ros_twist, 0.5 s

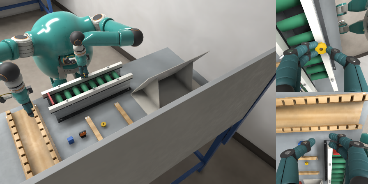R 481 -320 184, 1 0 -100, -100 -2 -1, 31, tips 0 -25 145, 12 24 146, -12 24 146. L 328 1 130, -1 1 -100, -95 32 1, 16, tips 0 17 145, 12 -17 146, -12 -15 146. Base. Camera 1206 -263 984, -53 39 -75, 55 84 5

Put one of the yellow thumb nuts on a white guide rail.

right_twist: {linear: {x: 0.000, y: 0.000, z: 0.000}, angular: {x: 0.00, y: 0.00, z: 0.00}}
right_gripper: {position: 0.032}
right_thumb: {thumb_x: 0.000, thumb_y: 0.000, thumb_z: 0.000}
right_index: {index_x: 0.000, index_y: 0.000, index_z: 0.000}
right_middle: {middle_x: 0.000, middle_y: 0.000, middle_z: 0.000}
left_twist: {linear: {x: 0.004, y: -0.003, z: 0.000}, angular: {x: -0.02, y: 0.00, z: -1.56}}
left_gripper: {position: 0.021}
left_thumb: {thumb_x: 0.000, thumb_y: 0.044, thumb_z: 0.017}
left_index: {index_x: 0.000, index_y: -0.037, index_z: 0.012}
left_middle: {middle_x: 0.000, middle_y: -0.034, middle_z: 0.011}
cmd_vel: {linear: {x: 0.000, y: 0.000}, angular: {z: 0.000}}
